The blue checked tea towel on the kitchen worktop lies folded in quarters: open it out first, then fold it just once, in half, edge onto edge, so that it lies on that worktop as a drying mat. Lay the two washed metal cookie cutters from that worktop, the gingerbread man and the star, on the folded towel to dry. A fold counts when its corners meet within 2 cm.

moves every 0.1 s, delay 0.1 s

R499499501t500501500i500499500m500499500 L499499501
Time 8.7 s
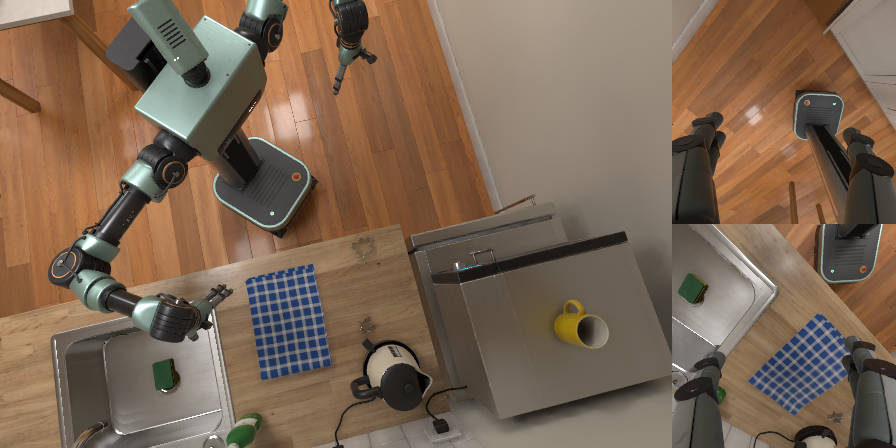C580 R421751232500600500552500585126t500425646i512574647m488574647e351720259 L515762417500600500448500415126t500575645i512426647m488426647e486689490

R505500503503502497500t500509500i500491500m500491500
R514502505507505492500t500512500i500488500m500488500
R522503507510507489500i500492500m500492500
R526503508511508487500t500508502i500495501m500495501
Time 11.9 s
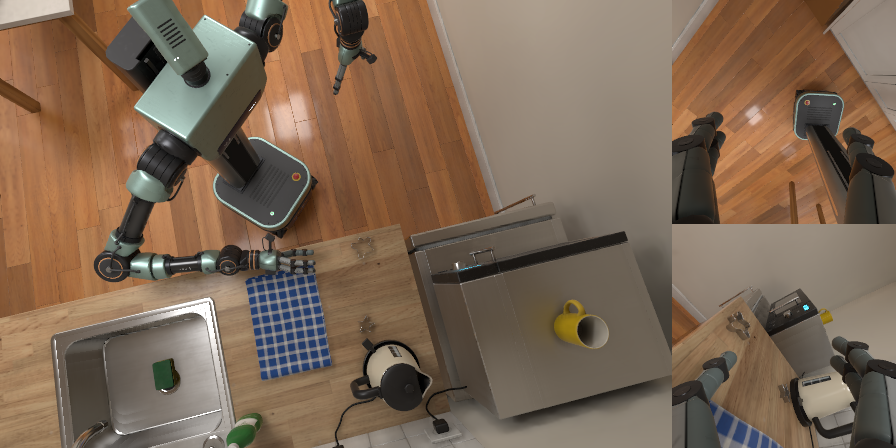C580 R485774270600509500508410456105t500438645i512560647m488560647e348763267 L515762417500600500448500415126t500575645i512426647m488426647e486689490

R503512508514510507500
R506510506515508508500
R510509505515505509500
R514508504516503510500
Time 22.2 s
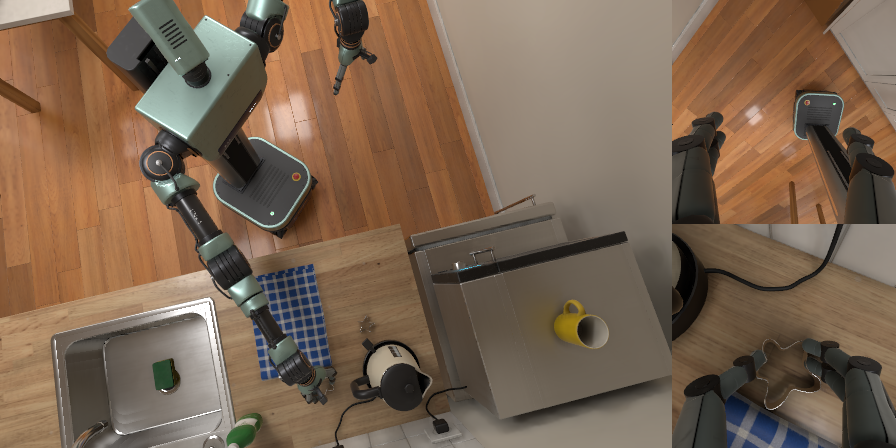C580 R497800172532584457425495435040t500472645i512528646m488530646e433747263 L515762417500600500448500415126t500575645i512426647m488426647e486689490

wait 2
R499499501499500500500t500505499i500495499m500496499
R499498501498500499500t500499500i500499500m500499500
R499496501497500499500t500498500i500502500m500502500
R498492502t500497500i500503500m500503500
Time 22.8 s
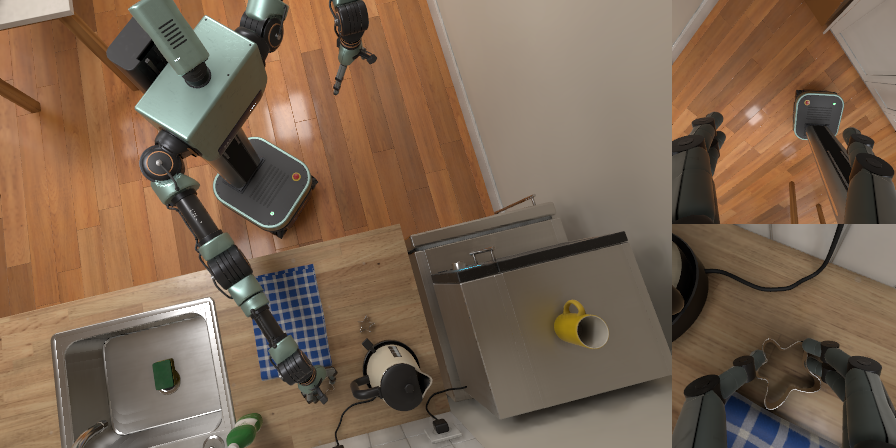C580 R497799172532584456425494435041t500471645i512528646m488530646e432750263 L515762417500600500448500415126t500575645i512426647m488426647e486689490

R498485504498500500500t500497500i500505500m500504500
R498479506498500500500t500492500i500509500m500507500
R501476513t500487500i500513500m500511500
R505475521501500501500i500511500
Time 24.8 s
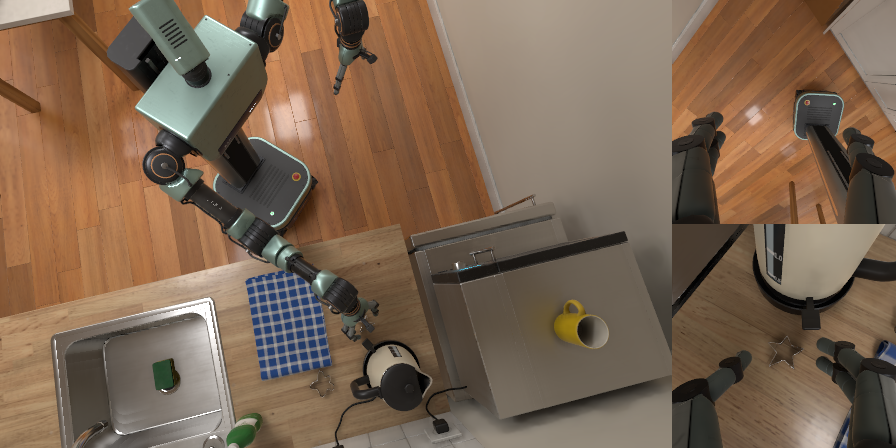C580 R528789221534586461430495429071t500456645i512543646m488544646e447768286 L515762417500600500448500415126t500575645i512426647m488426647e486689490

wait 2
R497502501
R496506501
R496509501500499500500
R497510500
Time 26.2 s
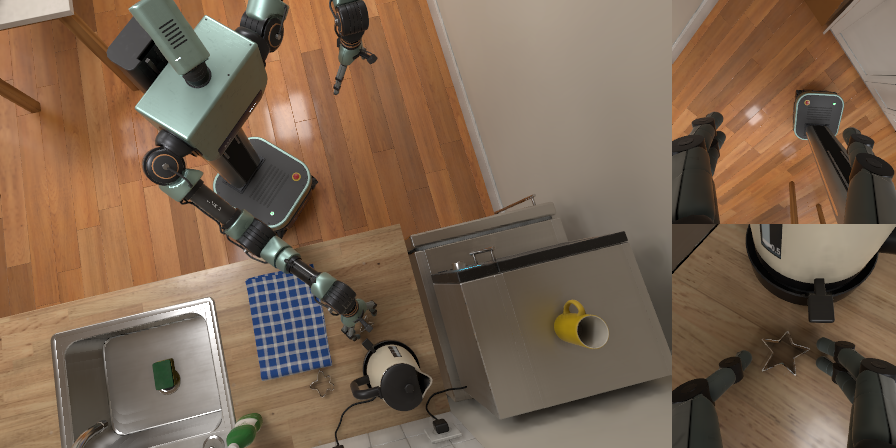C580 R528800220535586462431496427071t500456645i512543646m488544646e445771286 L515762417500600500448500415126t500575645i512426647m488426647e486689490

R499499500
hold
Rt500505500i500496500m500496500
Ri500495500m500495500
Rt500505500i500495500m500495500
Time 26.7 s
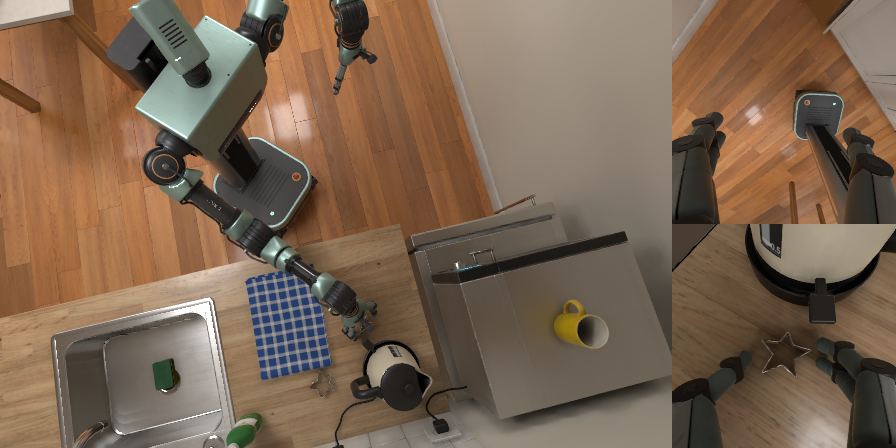C580 R528800220535586462431496427067t500458645i512542646m488542646e445771286 L515762417500600500448500415126t500575645i512426647m488426647e486689490

Rt500505500i500495500m500495500
Rt500505500i500495500m500495500
Rt500505500i500495500m500495500
Rt500505500i500495500m500495500
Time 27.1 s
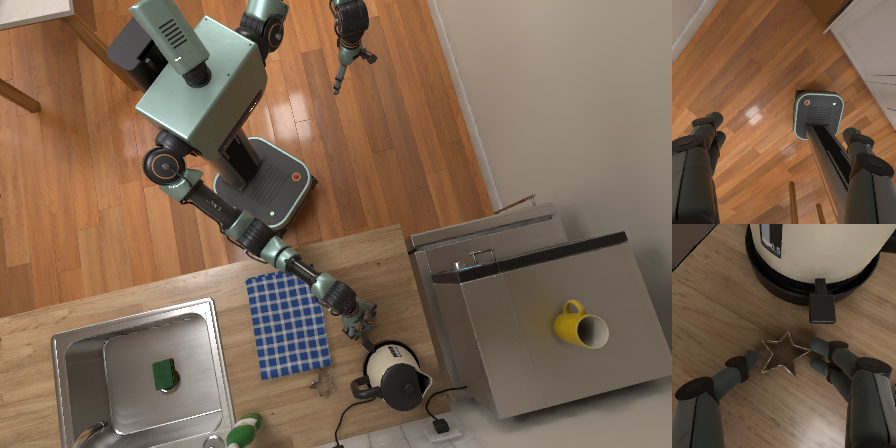C580 R528800220535586462431496427056t500464645i512536646m488536646e445771286 L515762417500600500448500415126t500575645i512426647m488426647e486689490

Rt500504500i500495500m500495500
Rt500504500i500495500m500495500
Rt500504500i500495500m500495500
Rt500504500i500495500m500495500
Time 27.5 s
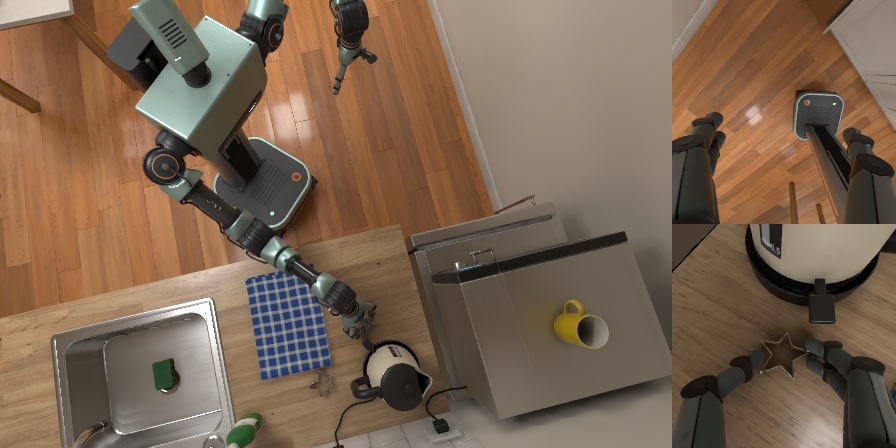C580 R528800220535586462431496427045t500469645i512531647m488531646e445771286 L515762417500600500448500415126t500575645i512426647m488426647e486689490

Rt500504500i500495500m500495500
Rt500504500i500495500m500495500
Rt500504500i500495500m500495500
Rt500504500i500495500m500495500
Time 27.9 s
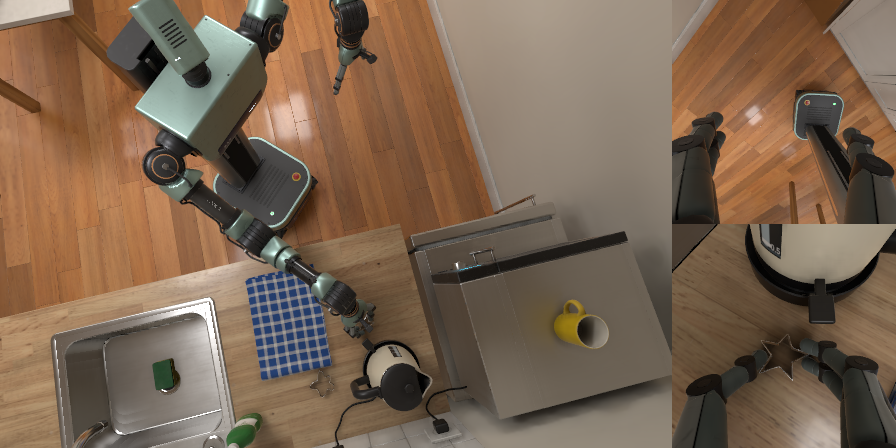C580 R528800220535586462431496427035t500473645i512525647m488526646e445771286 L515762417500600500448500415126t500575645i512426647m488426647e486689490

Rt500504500i500495500m500495500
Rt500499500i500495500m500495500
Ri500495500m500495500
Ri500494500m500494500
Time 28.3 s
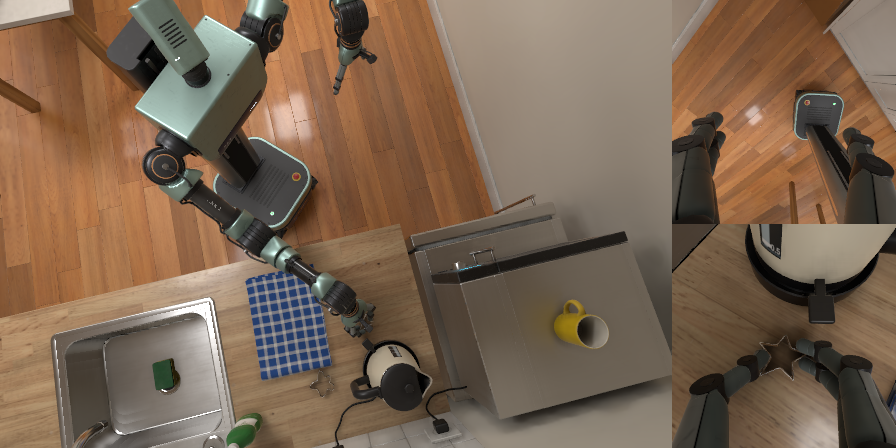C580 R528800220535586462431496427031t500474646i512521647m488523647e445771286 L515762417500600500448500415126t500575645i512426647m488426647e486689490

Ri500494500m500494500
Ri500493500m500494500
Rt500501500i500493499m500493499
Rt500501500i500492499m500493499
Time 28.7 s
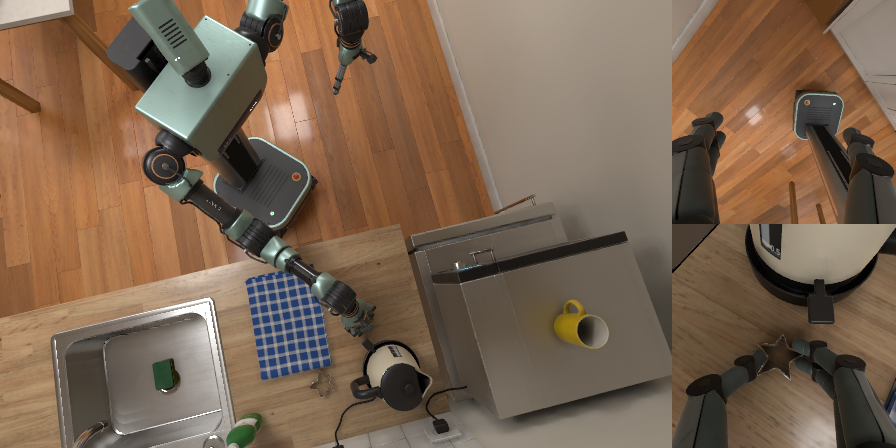C580 R528800220535586462431496427030t500472646i512517648m488520648e445771286 L515762417500600500448500415126t500575645i512426647m488426647e486689490

Rt500501500i500492499m500493499
Ri500492498m500493499
Ri500491498m500493499
Rt500502499i500491498m500493499
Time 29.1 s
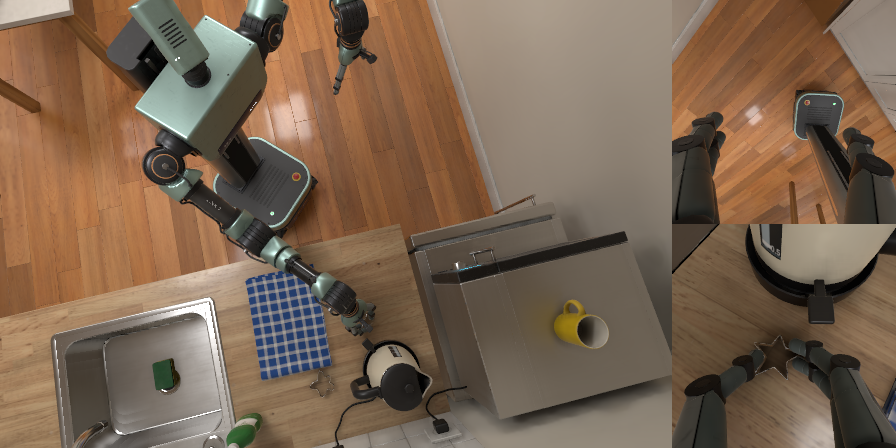C580 R528800220535586462431496427029t500469646i512513648m488516648e445771286 L515762417500600500448500415126t500575645i512426647m488426647e486689490

Rm500492499
Rt500502499m500492499
Rt500502500m500492499
Rt500502499m500491498
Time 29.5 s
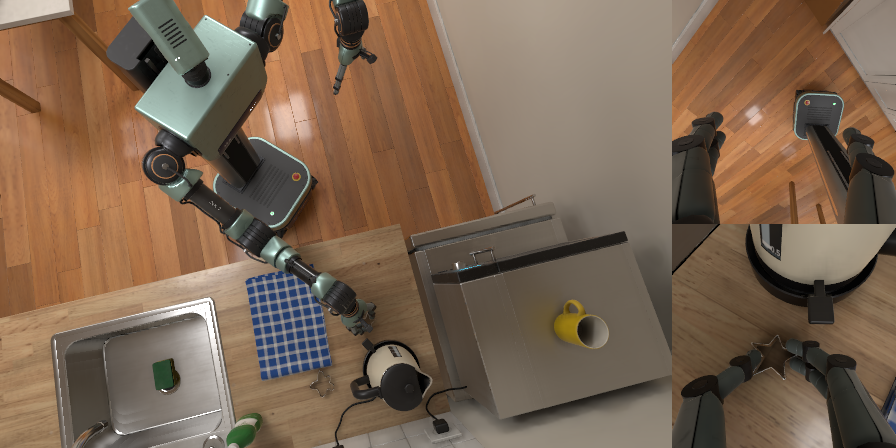C580 R528800220535586462431496427028t500466646i512510648m488513648e445771286 L515762417500600500448500415126t500575645i512426647m488426647e486689490

Ri500497498m500495498
Rt500507499i500494498m500493497
Rt500512498i500492497m500491496
Rt500514497i500491496m500489495
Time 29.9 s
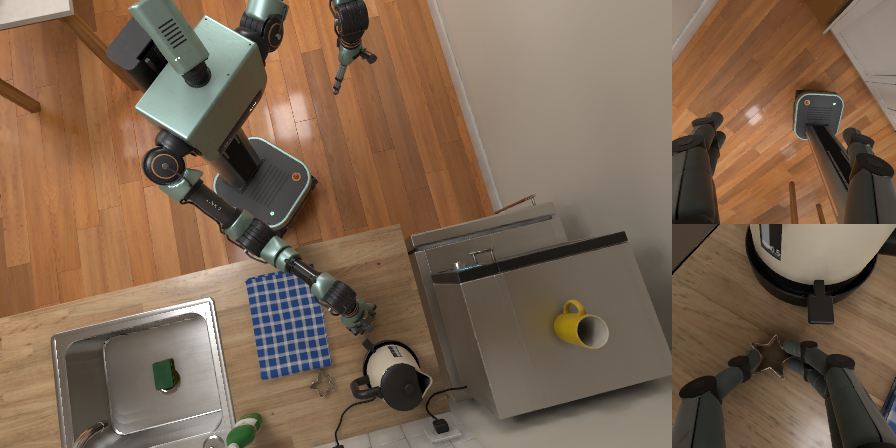C580 R528800220535586462431496427027t500465646i512507647m488511648e445771286 L515762417500600500448500415126t500575645i512426647m488426647e486689490

hold
Rt500512497i500493497m500490496
R499502500500499500500
hold
hold
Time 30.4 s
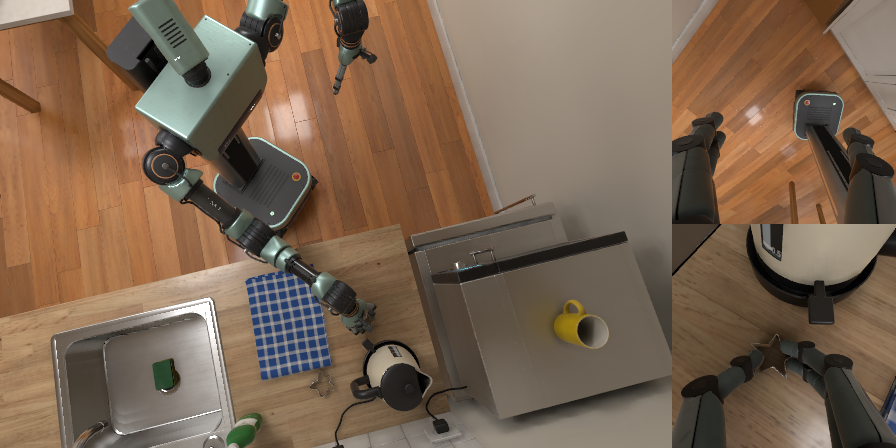C580 R528800220535585462432495427023t500468646i512504646m488510647e445771286 L515762417500600500448500415126t500575645i512426647m488426647e486689490

R499501500
R498498500
R498495500
R496491501
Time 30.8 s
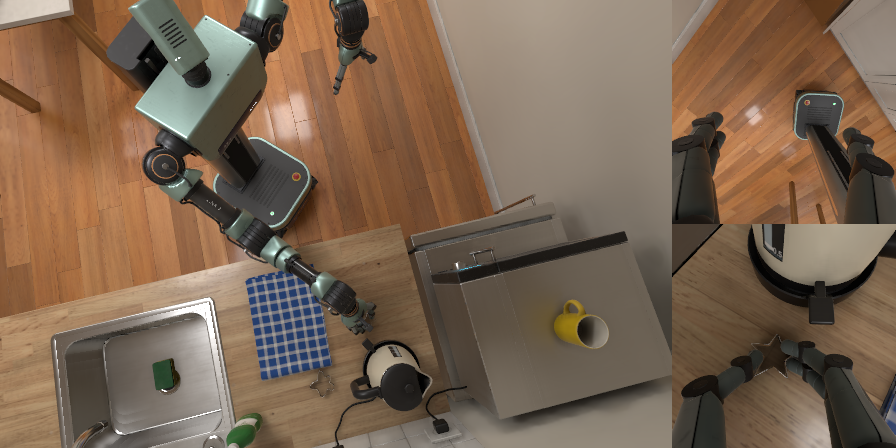C580 R528799220535585462432495427022t500469645i512505646m488509647e445771286 L515762417500600500448500415126t500575645i512426647m488426647e486689490

R494487503t500507499i500495498m500493497
R491486504
R493490503
hold
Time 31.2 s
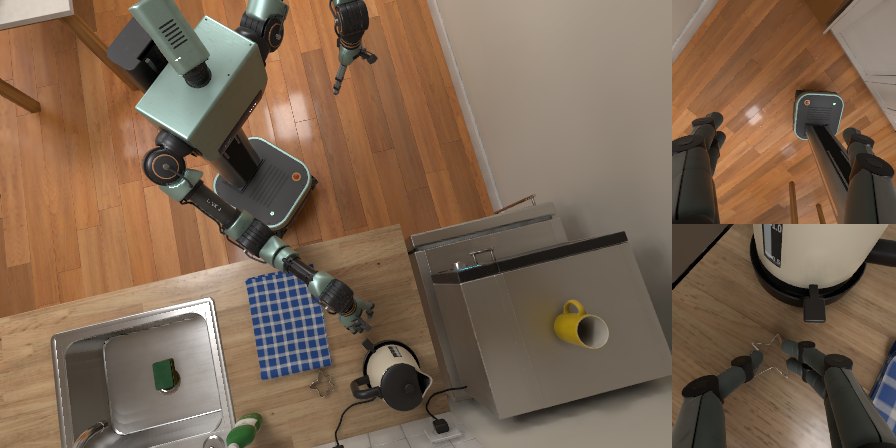C580 R526795221535585462432496427021t500469645i512505646m488509647e444772286 L515762417500600500448500415126t500575645i512426647m488426647e486689490

hold
hold
R493493499501501500500
R486487497501502500500
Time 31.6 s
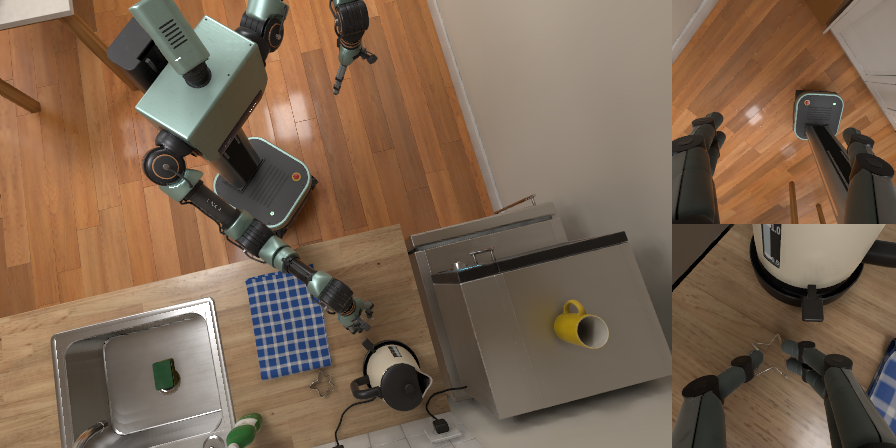C580 R526794221535586462432496427021t500469645i512505646m488509647e444772286 L515762417500600500448500415126t500575645i512426647m488426647e486689490

R477484490501503501500
R470484482501503502500
R465485473501504502500
R462487467501504502500
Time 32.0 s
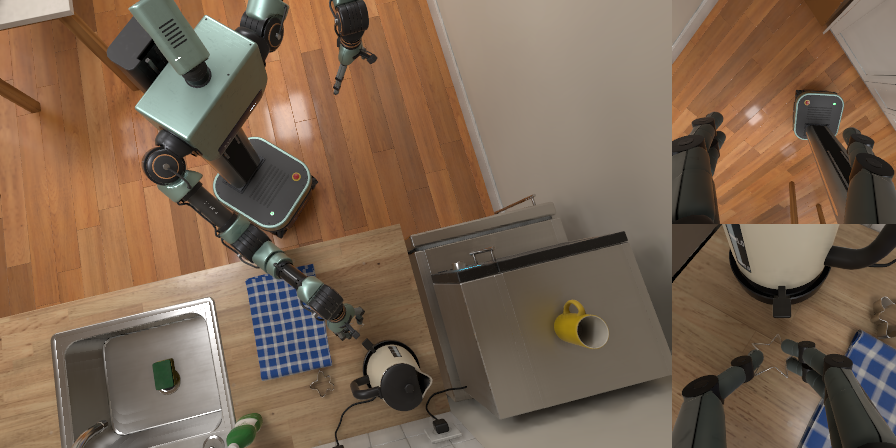C580 R516788216532587462429495430021t500469645i512505646m488509647e440772282 L515762417500600500448500415126t500575645i512426647m488426647e486689490

R460490463500504501500
R461492461499504501500
R461496459499504501500
R462497457499505501500
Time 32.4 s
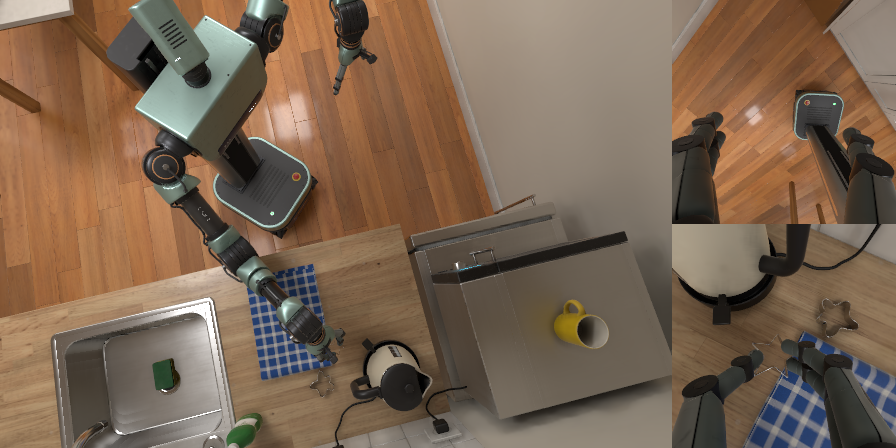C580 R500785200528587460425494434021t500469645i512505646m488509647e432770272 L515762417500600500448500415126t500575645i512426647m488426647e486689490

R463501457499505500500
R465502459499504500500
R467505461499504499500
R468506461498504499500
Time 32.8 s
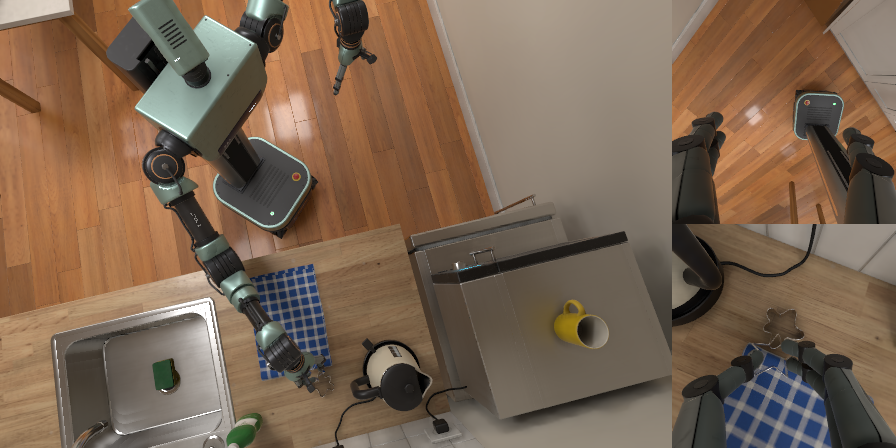C580 R485785182525587457421493439021t500469645i512505646m488509647e423765264 L515762417500600500448500415126t500575645i512426647m488426647e486689490

R471509464498504499500
R474510468498503499500
R477513473499503499500t500509498i500493497
R479515477499503498500t500508498i500494497
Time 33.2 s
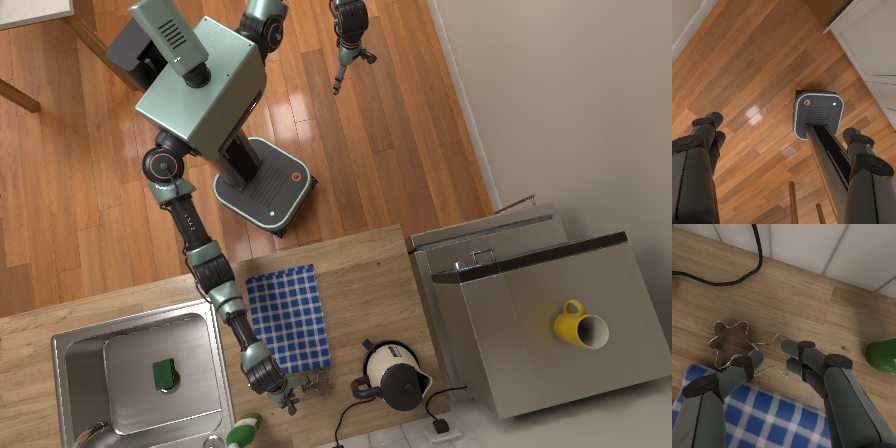C580 R474790167524586455418493443021t500469645i512505646m488509647e418760259 L515762417500600500448500415126t500575645i512426647m488426647e486689490

R486516483499503498500t500509498i500493497
R489517488499503499500t500508498i500494497
R495514494500502499500
R497510499501501500500t500507498m500494497
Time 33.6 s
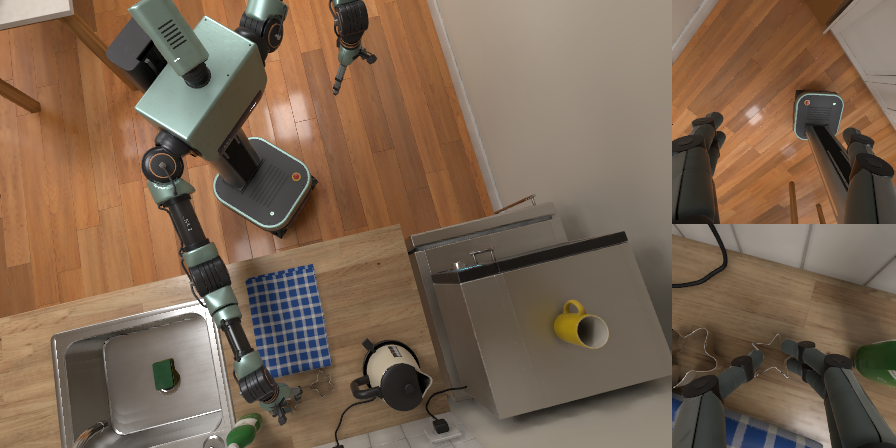C580 R468797160524585453416495447021t500469645i512505646m488509647e417756257 L515762417500600500448500415126t500575645i512426647m488426647e486689490

R499504501501501500500
hold
Rt500509498
Rt500510498i500493497m500493497
Rt500508499i500495498m500494498
Rt500503499i500498499m500498499
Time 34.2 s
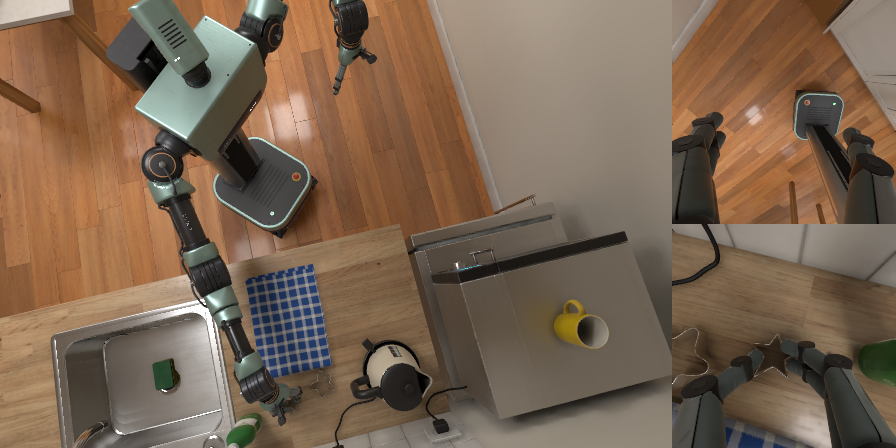C580 R468799159524585454415495448021t500469645i512505646m488509647e417755257 L515762417500600500448500415126t500575645i512426647m488426647e486689490

R499499502t500499500i500501500m500501500
Rt500498500i500502500m500502500
R499498501t500496500i500504500m500504500
Rt500495500i500505500m500505500
Rt500489500i500521500m500520500
